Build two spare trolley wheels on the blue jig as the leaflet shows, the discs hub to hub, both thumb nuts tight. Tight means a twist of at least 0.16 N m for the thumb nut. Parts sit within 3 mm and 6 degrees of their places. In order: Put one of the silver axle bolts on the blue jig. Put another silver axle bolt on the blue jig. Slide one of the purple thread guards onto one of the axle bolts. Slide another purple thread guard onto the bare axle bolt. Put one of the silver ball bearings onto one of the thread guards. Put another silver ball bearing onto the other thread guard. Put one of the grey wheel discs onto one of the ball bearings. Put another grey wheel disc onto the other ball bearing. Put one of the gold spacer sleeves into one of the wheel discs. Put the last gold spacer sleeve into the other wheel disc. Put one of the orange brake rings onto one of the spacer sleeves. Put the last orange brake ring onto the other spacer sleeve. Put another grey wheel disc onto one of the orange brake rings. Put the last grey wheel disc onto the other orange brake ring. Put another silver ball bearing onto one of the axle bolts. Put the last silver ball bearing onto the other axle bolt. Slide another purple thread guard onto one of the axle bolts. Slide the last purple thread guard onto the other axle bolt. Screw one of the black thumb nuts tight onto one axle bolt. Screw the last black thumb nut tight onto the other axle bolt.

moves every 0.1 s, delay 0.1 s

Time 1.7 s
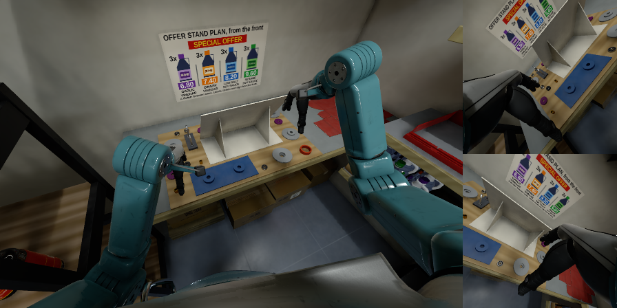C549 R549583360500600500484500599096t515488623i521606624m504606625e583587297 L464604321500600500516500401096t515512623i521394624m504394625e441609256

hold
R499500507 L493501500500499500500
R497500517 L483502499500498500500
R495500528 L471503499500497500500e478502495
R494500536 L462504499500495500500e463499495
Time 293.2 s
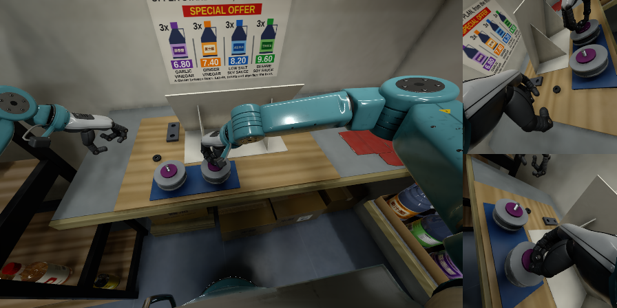C549 R488607335500600499434500575024t514527624i524566625m506567625e577545315 L408598342500600500435500424019t517477607i517430608m506457574e381570259

R500501501500553500500e459508505
R500500501500553499500
R500500500500554498500
R500501500500554499500e450502497
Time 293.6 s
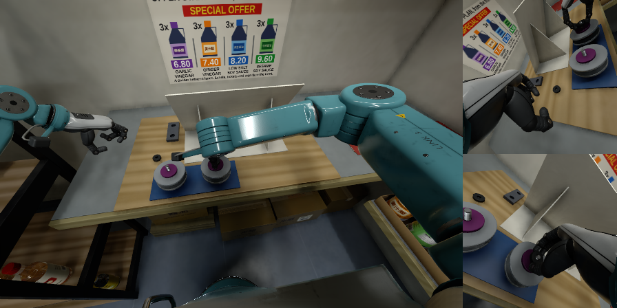C549 R487607336499600499505501600024t514527624i524565625m507567625e562549316 L408597342500600500435500424019t517477607i517430608m506457574e381570259

R500501499500553499500e450486495
R501500500500553499500e452480493
R500500500499554499500t503513497i499494499m500494499
R500500500499554499500t501506499i499498500m500497500e463505488
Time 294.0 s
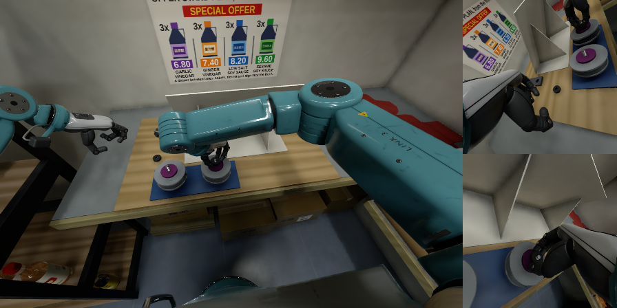C549 R488607336499600500574500567024t514527624i524565625m507567625e542546315 L408598342500600500435500424019t517477607i517430608m506457574e382570259

R500501499500552499500t500499500i500501500m500500499e466500487
R500500499500535500500t500499500m500501500
R500500500500514500500t500498500i500502500m500502500
Rt500498500i500502500m500502500
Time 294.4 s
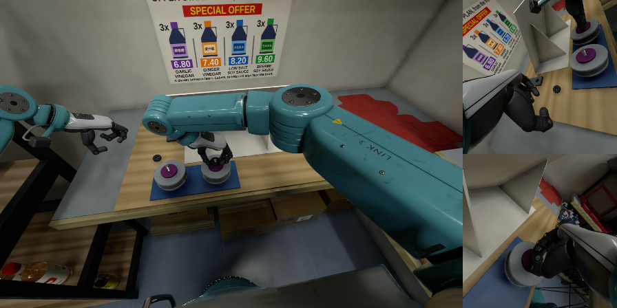C549 R488607336500600500599500512027t514525624i524567625m507568625e529547310 L408598342500600500435500424019t517477607i517430608m506457574e382570258

Rt500495500i500505500m500504500
Rt501496500
R500500500500499500500m500503500
R500500500500483500500
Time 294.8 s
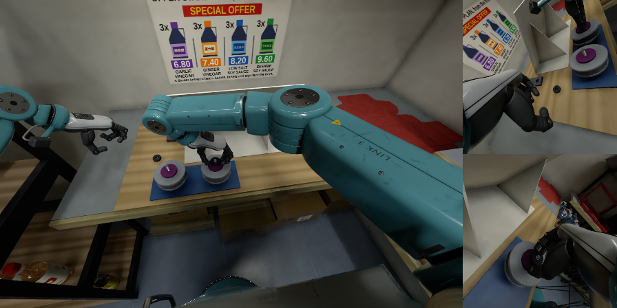C549 R488607336500600500599500512036t514521624i524572625m507572625e529547310 L408598342500600500435500424019t517477607i517430608m506457574e382570258

R500500500500462500500i499501500
R500500500500450500500
R500500500500447500500
R500500500500447500500e537481510
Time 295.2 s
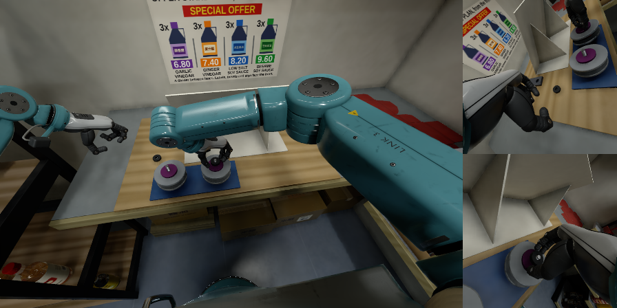C549 R487607336500600500578500563037t515520624i524573625m507573625e536544313 L408598342500600500435500424019t517477607i517430608m506457574e381570258

R500500500500448500500
R500500499499448500500
R501500500499448500500
R501500500500448501500
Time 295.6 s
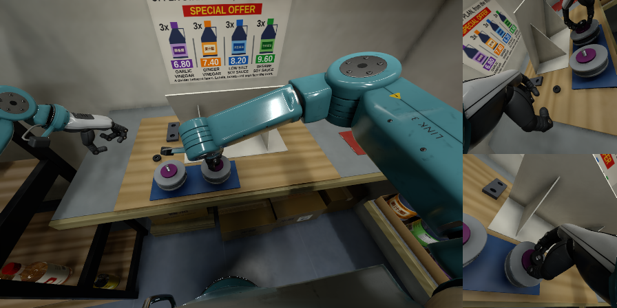C549 R487607335501600500511500599038t515520624i523573625m507573625e552537316 L408597342500600500435500424019t517477607i517430608m506457574e382570258

R500500500500448501500e545493498
R500499500499447501500
R500500500499448500500t500502500i500499500m500498500e531491495
R500500501500456501500t500506500i500495500m500495500e517487496
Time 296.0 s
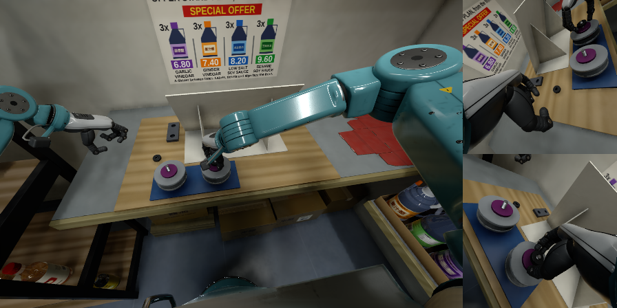C549 R488607335501600500438501579038t515520624i523573625m507573625e570535316 L408598342500600500435500424019t517477607i517430608m506457574e381570258

R500500502499465501500e505483497
R500499502499471501500t500505500i500495500m500495500
R500499502500472500500t500504500i500495500m499500500
R500500502500472500500t500499500i500495500m500501500
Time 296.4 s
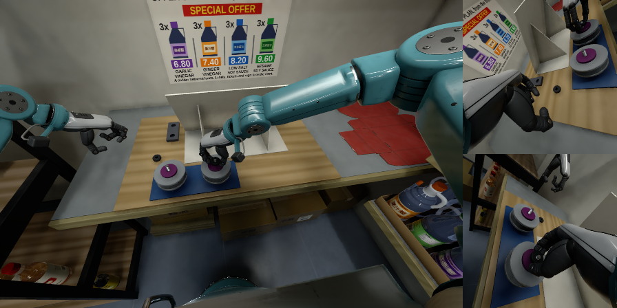C549 R488607335500600500408500538028t515525625i523568625m507568625e575528314 L408597342500600500435500424019t517477607i517430608m506457574e381569258

R499500501500472500500t500504499i500498499m500498499e507530502
R499500500500472500500t501511497i500497498m500494498e506542502
R501500500500468500500t501518495i499495498m500492497e499546501
R501500500500459500500
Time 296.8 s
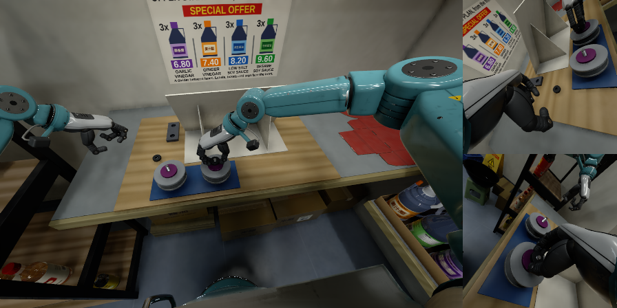C549 R487607335501600500400501498025t516527624i524566625m506568625e576538315 L408597342500600500435500424019t517477607i517430608m506457574e381570258

R500500500500466501500t500515496i499494499m500492498
R499500500500500501500
R500500501501531499500
R501500500501540499500t499512497i499495499m499493498
